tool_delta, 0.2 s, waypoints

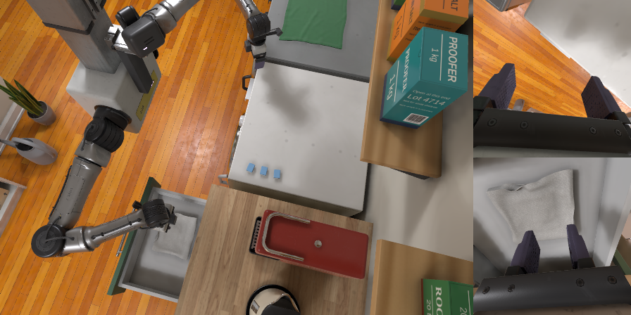R -266 1151 157, 0 100 0, 23 0 97, 40. L 78 1065 838, 0 100 0, 27 0 -96, 94. Base. Camera 2036, 0 94 33, 100 0 0

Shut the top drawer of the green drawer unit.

R500500500500500499500 L500500500 B500500500
